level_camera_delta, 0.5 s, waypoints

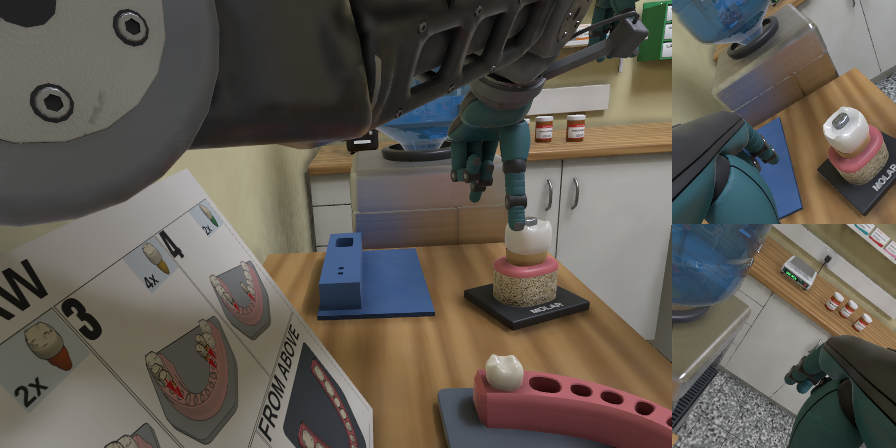R 450 -21 771, 0 100 0, 7 0 100, 96, tips 15 -12 123, 21 106 124, 4 106 125, -13 107 122. L 166 139 486, 1 100 0, 6 0 -100, 71, tips 15 12 123, 15 -105 124, 6 -44 74, -10 -40 66. Base. Camera 323, -2 29 96, 100 8 0

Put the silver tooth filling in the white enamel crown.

done
